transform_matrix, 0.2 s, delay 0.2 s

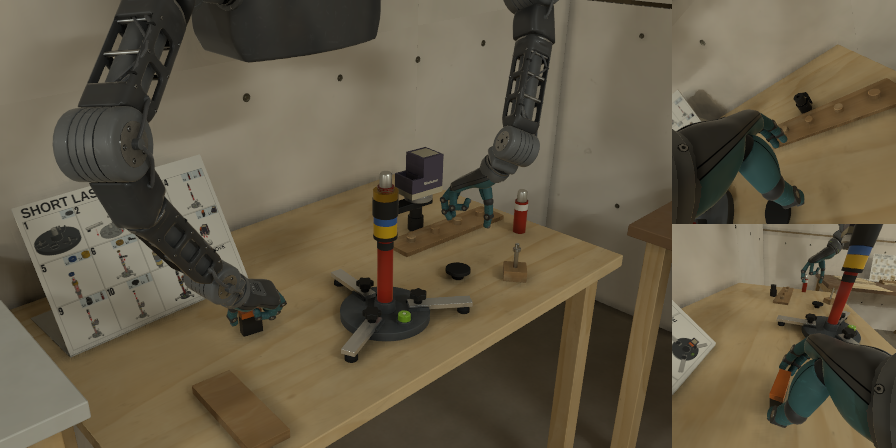R 40 -168 40, -46 8 -88, 17 99 0, 57, tips 15 11 124, 24 83 125, 6 83 126, -10 40 66. L 118 376 110, 0 0 -100, 97 24 0, 74, tips 15 -2 125, 24 -92 126, 6 -92 125, -10 -40 66. Base. Camera 1100 -794 805, -71 56 -42, 63 77 -2
right matrix: -0.873 0.165 -0.459 0.040 0.144 0.986 0.081 -0.168 0.466 0.005 -0.885 0.040; gripper: 0.057; thumb: 0.015 0.011 0.124; index: 0.024 0.083 0.125; middle: 0.006 0.083 0.126; ring: -0.010 0.040 0.066
left matrix: -0.244 0.970 0.000 0.118 0.970 0.244 -0.003 0.376 -0.003 0.000 -1.000 0.110; gripper: 0.074; thumb: 0.015 -0.002 0.125; index: 0.024 -0.092 0.126; middle: 0.006 -0.092 0.125; ring: -0.010 -0.040 0.066
base: 0.000 0.000 0.000

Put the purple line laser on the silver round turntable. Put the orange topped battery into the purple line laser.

right matrix: -0.874 0.165 -0.457 0.039 0.144 0.986 0.081 -0.168 0.464 0.005 -0.886 0.035; gripper: 0.058; index: 0.024 0.084 0.125; ring: -0.010 0.040 0.065
left matrix: -0.244 0.970 0.000 0.117 0.970 0.244 -0.003 0.376 -0.003 -0.001 -1.000 0.110; gripper: 0.075; thumb: 0.015 -0.003 0.125; index: 0.024 -0.093 0.126; ring: -0.010 -0.041 0.066
